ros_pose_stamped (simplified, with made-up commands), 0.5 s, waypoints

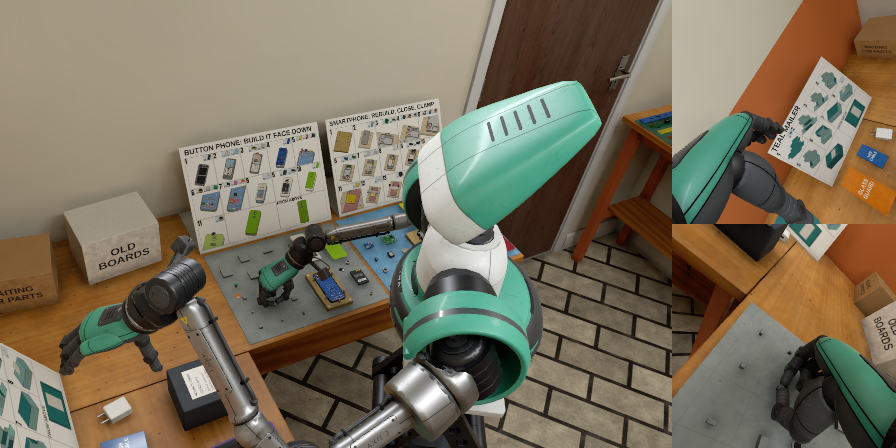R 367 -294 828, 3 -1 -100, 85 52 2, 0, tips 18 36 106, 19 54 108, 6 43 68, -10 40 60, -21 40 55. L 530 277 1293, 0 0 -100, -100 0 0, 96, tips 15 12 123, 21 -106 124, 4 -106 125, -13 -107 122, -28 -104 102. Base. Camera 237 854 2098, 0 -76 -64, -99 -9 11
right_pose: {position: {x: 0.3666, y: -0.2938, z: 0.8283}, orientation: {x: 0.488, y: 0.872, z: 0.002, w: 0.016}}
right_gripper: {position: 0.0000}
right_thumb: {thumb_x: 0.0179, thumb_y: 0.0359, thumb_z: 0.1065}
right_index: {index_x: 0.0191, index_y: 0.0542, index_z: 0.1083}
right_middle: {middle_x: 0.0065, middle_y: 0.0434, middle_z: 0.0683}
right_ring: {ring_x: -0.0096, ring_y: 0.0404, ring_z: 0.0604}
right_little: {little_x: -0.0210, little_y: 0.0400, little_z: 0.0546}
left_pose: {position: {x: 0.5299, y: 0.2766, z: 1.2929}, orientation: {x: 0.707, y: -0.707, z: 0.000, w: 0.000}}
left_gripper: {position: 0.0960}
left_thumb: {thumb_x: 0.0151, thumb_y: 0.0120, thumb_z: 0.1231}
left_index: {index_x: 0.0211, index_y: -0.1057, index_z: 0.1242}
left_middle: {middle_x: 0.0040, middle_y: -0.1062, middle_z: 0.1253}
left_ring: {ring_x: -0.0125, ring_y: -0.1069, ring_z: 0.1215}
left_little: {little_x: -0.0281, little_y: -0.1044, little_z: 0.1022}
base: {forward: 0.0000, left: 0.0000, turn_left: 0.000}

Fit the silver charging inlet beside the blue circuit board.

right_pose: {position: {x: 0.3665, y: -0.2931, z: 0.8409}, orientation: {x: 0.488, y: 0.872, z: 0.001, w: 0.016}}
right_thumb: {thumb_x: 0.0184, thumb_y: 0.0400, thumb_z: 0.1041}
right_index: {index_x: 0.0199, index_y: 0.0496, index_z: 0.1058}
right_middle: {middle_x: 0.0065, middle_y: 0.0435, middle_z: 0.0641}
right_ring: {ring_x: -0.0096, ring_y: 0.0410, ring_z: 0.0577}
right_little: {little_x: -0.0213, little_y: 0.0414, little_z: 0.0511}
left_pose: {position: {x: 0.5298, y: 0.2765, z: 1.2929}, orientation: {x: 0.707, y: -0.707, z: 0.000, w: 0.000}}
base: {forward: 0.0000, left: 0.0002, turn_left: 0.000}
